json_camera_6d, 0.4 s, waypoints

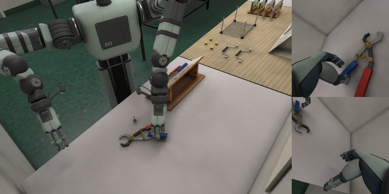R -301 137 719, 9 72 69, 48 57 -66, 81, tips 13 -10 103, 18 89 104, 3 89 105, -11 90 102. L 44 130 774, 11 74 67, 12 -68 73, 32, tips 13 -17 105, 20 -61 105, 5 -62 105, -8 -34 55. Base. Camera 675, -11 -71 -69
{"right": {"position": [-0.301, 0.137, 0.719], "rotation": [0.871, -0.396, 0.292, 0.483, 0.574, -0.661], "gripper": 0.081, "thumb": [0.013, -0.010, 0.103], "index": [0.018, 0.089, 0.104], "middle": [0.003, 0.089, 0.105], "ring": [-0.011, 0.090, 0.102]}, "left": {"position": [0.044, 0.130, 0.774], "rotation": [-0.986, 0.005, 0.164, 0.117, -0.677, 0.727], "gripper": 0.032, "thumb": [0.013, -0.017, 0.105], "index": [0.020, -0.061, 0.105], "middle": [0.005, -0.062, 0.105], "ring": [-0.008, -0.034, 0.055]}, "base": [0.000, 0.000, 0.000]}

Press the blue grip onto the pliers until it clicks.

{"right": {"position": [-0.301, 0.137, 0.719], "rotation": [0.871, -0.396, 0.292, 0.483, 0.574, -0.661], "gripper": 0.081, "thumb": [0.013, -0.010, 0.103], "index": [0.018, 0.089, 0.104], "middle": [0.003, 0.089, 0.105], "ring": [-0.011, 0.090, 0.102]}, "left": {"position": [0.045, 0.142, 0.783], "rotation": [-0.983, -0.026, 0.179, 0.149, -0.680, 0.717], "gripper": 0.032, "thumb": [0.013, -0.017, 0.105], "index": [0.020, -0.061, 0.105], "middle": [0.005, -0.062, 0.105], "ring": [-0.008, -0.034, 0.055]}, "base": [0.000, 0.000, 0.000]}
